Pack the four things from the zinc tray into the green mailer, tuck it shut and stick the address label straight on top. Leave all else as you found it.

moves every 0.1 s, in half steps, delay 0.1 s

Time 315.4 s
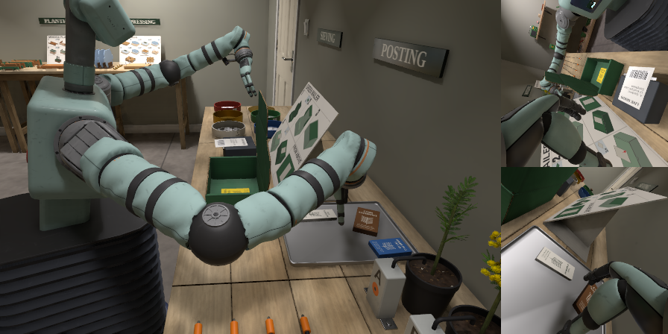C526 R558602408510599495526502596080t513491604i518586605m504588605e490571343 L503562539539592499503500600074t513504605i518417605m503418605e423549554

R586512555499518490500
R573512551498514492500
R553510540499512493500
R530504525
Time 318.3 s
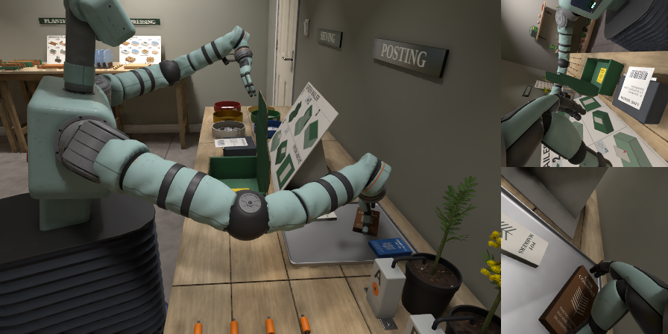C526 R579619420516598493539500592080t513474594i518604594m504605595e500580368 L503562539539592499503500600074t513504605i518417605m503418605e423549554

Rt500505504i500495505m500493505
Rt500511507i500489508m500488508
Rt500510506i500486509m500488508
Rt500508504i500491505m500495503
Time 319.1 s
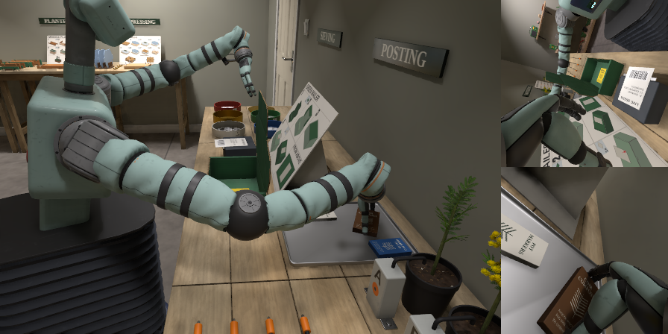C526 R579619420516598493539500592080t513481599i518592603m504592604e499580368 L503562539539592499503500600074t513504605i518417605m503418605e423549554

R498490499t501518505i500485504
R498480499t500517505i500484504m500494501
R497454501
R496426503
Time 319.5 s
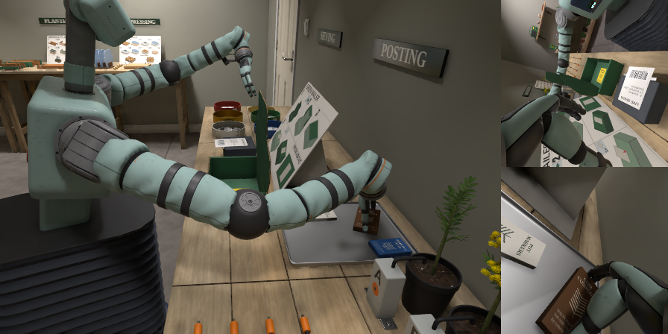C526 R579616420516598493539500592080t514483600i518592603m504591604e500579368 L503562539539592499503500600074t513504605i518417605m503418605e423549554

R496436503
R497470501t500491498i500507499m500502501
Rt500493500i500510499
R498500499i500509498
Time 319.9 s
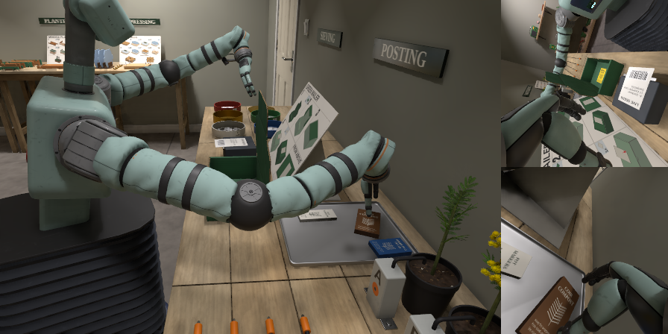C526 R579606421516598493539500592080t513492604i518583606m504588605e501574368 L503562539539592499503500600074t513504605i518417605m503418605e423549554

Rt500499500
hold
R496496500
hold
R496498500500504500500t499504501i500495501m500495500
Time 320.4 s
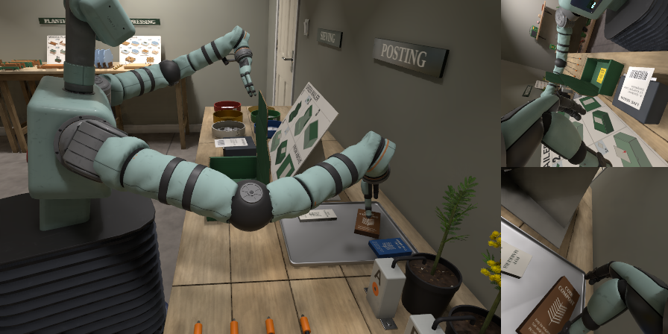C526 R579607421516598493539500592080t513489603i518589604m504589605e501574368 L503562539539592499503500600074t513504605i518417605m503418605e423549554

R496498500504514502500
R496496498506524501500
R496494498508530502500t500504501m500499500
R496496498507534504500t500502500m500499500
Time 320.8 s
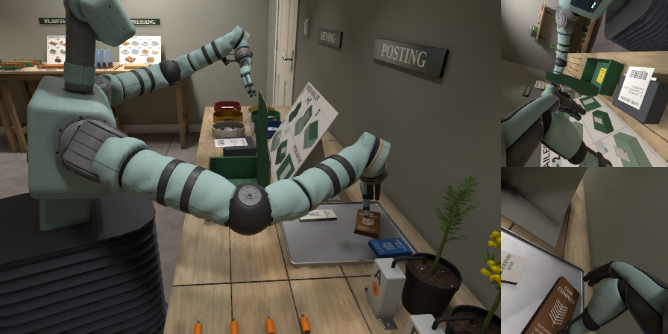C526 R579607420514599494551498586078t512493604i518583605m504584605e500575366 L503562539539592499503500600074t513504605i518417605m503418605e423549554

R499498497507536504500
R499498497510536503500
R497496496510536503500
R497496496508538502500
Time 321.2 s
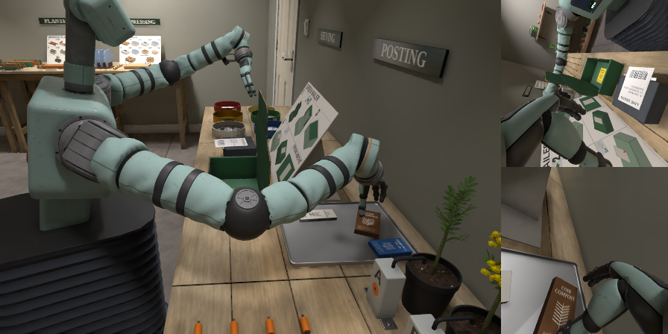C526 R579607420510599497572495569076t513495604i518583605m504584605e499575363 L503562539539592499503500600074t513504605i518417605m503418605e423549554

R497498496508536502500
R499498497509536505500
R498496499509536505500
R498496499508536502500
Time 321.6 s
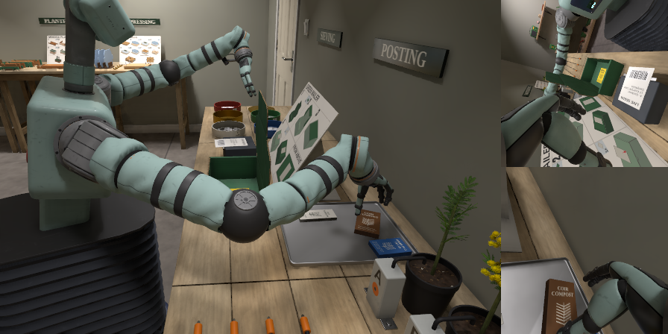C526 R579607419506600501589494545076t513495604i518583605m504584605e498575361 L503562539539592499503500600074t513504605i518417605m503418605e423549554

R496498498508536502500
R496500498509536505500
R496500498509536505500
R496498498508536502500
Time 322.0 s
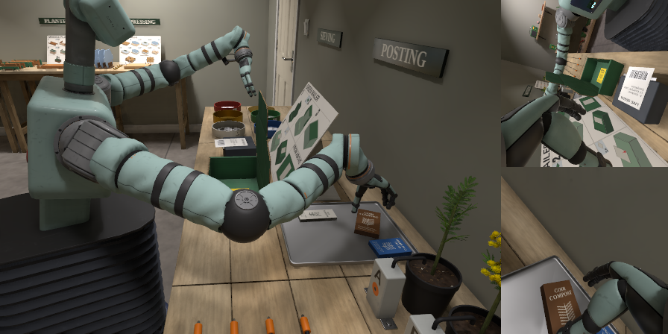C526 R579608419505600506598494519076t513495604i518583605m504584605e499575361 L503562539539592499503500600074t513504605i518417605m503418605e423549554

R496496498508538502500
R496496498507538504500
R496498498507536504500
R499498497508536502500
